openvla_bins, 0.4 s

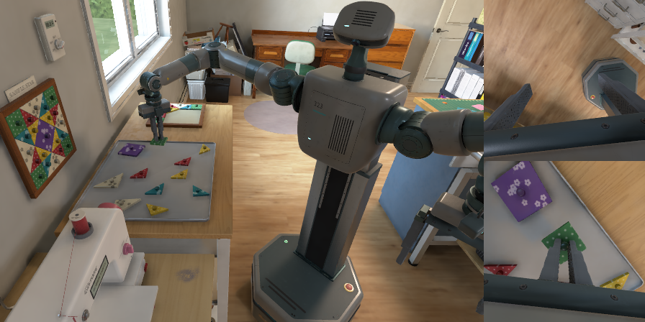R -380 -108 1333, -4 83 56, 74 -35 57, 14. L 374 223 551, -5 83 56, -70 -43 57, 128. Base. Camera 1594, 5 -83 -56

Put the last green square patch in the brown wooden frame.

154 89 188 128 122 125 15 128 128 128 128 128 128 255 128 128 128
